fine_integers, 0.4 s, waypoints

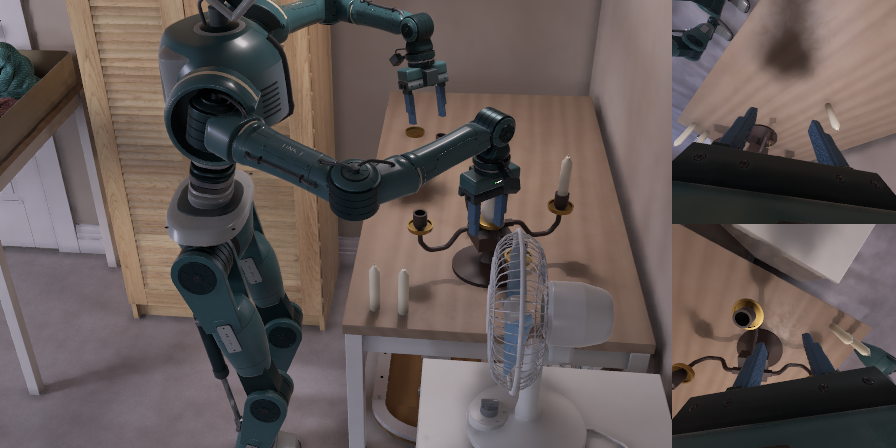R 558 -207 1032, 0 0 -100, -82 -57 0, 50. L 451 254 1043, 13 -22 -97, 85 53 0, 72. Base. Camera 398 -1610 1940, -8 84 -54, 100 7 -3
55751,-20651,103225,27847,-14489,-35,5010,45111,25408,104252,14099,25449,-1911,7206,0,0,0

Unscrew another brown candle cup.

58236,-20585,102797,23521,-20817,12,5010,45112,25409,104249,14099,25449,-1915,7206,11,7,-1
